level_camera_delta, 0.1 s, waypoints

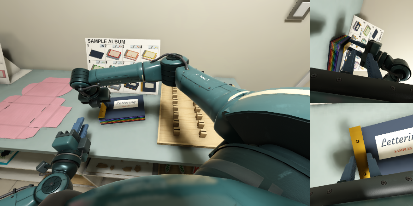R -248 422 423, -5 93 37, 99 0 13, 27. L -264 372 274, -14 9 99, -9 -99 8, 26. Base. Head -36 44. Camera 486, 0 70 72, 100 0 0

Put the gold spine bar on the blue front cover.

R500501500499500500492 L500500500 B500500500 E504499
